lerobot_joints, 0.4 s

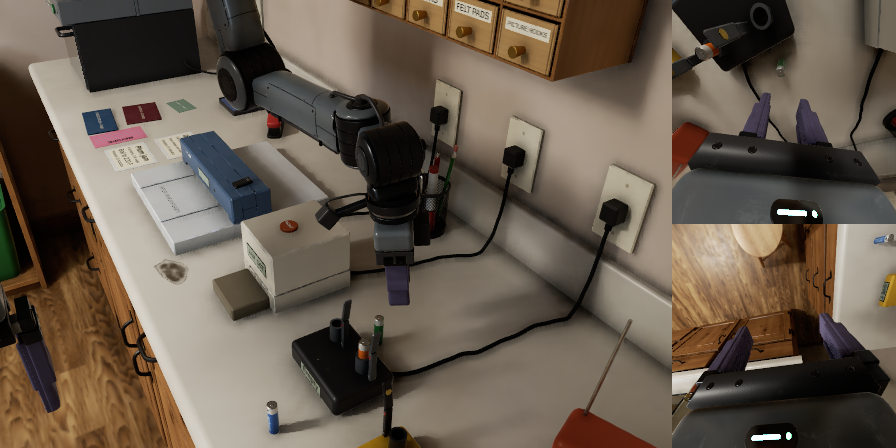R joints 39 -9 5 70 -27 -111 28, 620 -166 274, 0 0 -100, 0 100 0, 94. L joints 7 5 8 88 -18 -92 63, 487 330 103, 7 9 -99, -81 59 0, 38. Torso joints 786. Base. Camera 1017 -76 646, -72 41 -55, 50 87 0
{"right_j1.pos": 39.3, "right_j2.pos": -8.5, "right_j3.pos": 4.6, "right_j4.pos": 69.6, "right_j5.pos": -27.5, "right_j6.pos": -111.0, "right_j7.pos": 27.7, "right_grip.pos": 100, "left_j1.pos": 7.5, "left_j2.pos": 5.2, "left_j3.pos": 8.0, "left_j4.pos": 88.2, "left_j5.pos": -18.0, "left_j6.pos": -91.9, "left_j7.pos": 63.4, "left_grip.pos": 40, "t1.pos": 785.7, "forward.pos": 0.0, "left.pos": 0.0, "turn_left.pos": 0.0}

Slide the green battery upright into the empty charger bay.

{"right_j1.pos": 39.3, "right_j2.pos": -8.5, "right_j3.pos": 4.6, "right_j4.pos": 69.6, "right_j5.pos": -27.5, "right_j6.pos": -111.0, "right_j7.pos": 27.7, "right_grip.pos": 100, "left_j1.pos": 5.9, "left_j2.pos": 7.4, "left_j3.pos": -0.2, "left_j4.pos": 90.8, "left_j5.pos": -9.5, "left_j6.pos": -93.4, "left_j7.pos": 76.2, "left_grip.pos": 40, "t1.pos": 785.7, "forward.pos": 0.0, "left.pos": 0.0, "turn_left.pos": 0.0}
